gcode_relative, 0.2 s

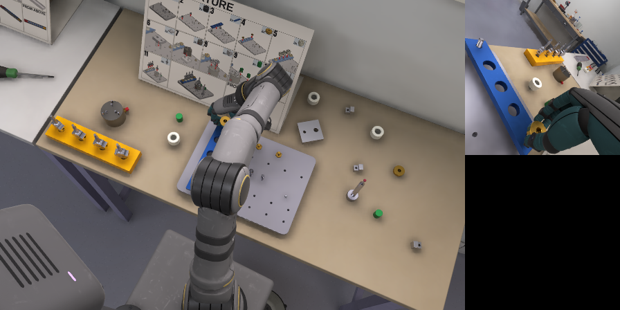R 467 176 73, -2 -1 -100, -35 94 -1, 19, tips 14 24 106, 17 55 106, 4 56 105. Base. Camera 9 -63 1126, 34 16 -93, 44 -90 1

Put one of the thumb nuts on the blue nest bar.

G91 G1 X0.7 Y0.4 Z-3.0 A-0.3 B0.4 C0.0 S4.5
